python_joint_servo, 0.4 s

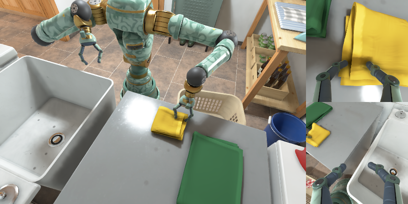R joints 87 32 -54 134 67 -97 147, 361 -7 1031, 55 39 -74, 57 -82 -1, 34, tips 0 -23 96, 0 22 97. L joints -48 83 49 119 74 -60 120, 372 354 870, 47 -6 -88, 4 -100 8, 28, tips 0 20 97, 0 -19 97. Torso joints 298. Camera 744 366 1405, -59 -21 -78, -35 94 2
right.servo_j([1.516, 0.559, -0.941, 2.346, 1.175, -1.695, 2.558])
right.gripper.move(0.034)
right.move_thumb(0.000, -0.023, 0.096)
right.move_index(0.000, 0.022, 0.097)
left.servo_j([-0.843, 1.445, 0.859, 2.084, 1.292, -1.042, 2.092])
left.gripper.move(0.028)
left.move_thumb(0.000, 0.020, 0.097)
left.move_index(0.000, -0.019, 0.097)
torso.move(0.298)

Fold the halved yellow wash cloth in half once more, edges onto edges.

right.servo_j([1.519, 0.557, -0.940, 2.344, 1.177, -1.696, 2.558])
right.move_index(0.000, 0.023, 0.097)
left.servo_j([-0.800, 1.440, 0.821, 2.081, 1.291, -1.048, 2.086])
left.gripper.move(0.022)
left.move_thumb(0.000, 0.015, 0.097)
left.move_index(0.000, -0.014, 0.097)
